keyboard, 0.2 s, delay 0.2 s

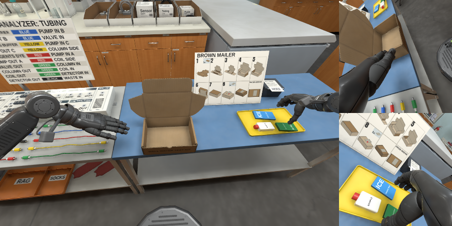R 527 461 423, 1 100 9, 4 -9 100, 83, tips 15 -2 125, 21 95 126, 4 96 125, -13 96 122, -27 95 107. L -272 474 293, -9 100 -3, -94 -9 -32, 30, tips 55 -104 74, 26 -144 97, 4 -153 102, -18 -145 97, -39 -120 89. Base. Head -3 46. Camera 1398, 0 74 67, 100 0 0

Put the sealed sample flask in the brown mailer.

R> a4 f7 w3 k1 x5 thumb 0 6 0 index 0 -2 0 middle 0 -1 0 ring 0 -2 0 little 1 -1 1 L> x1
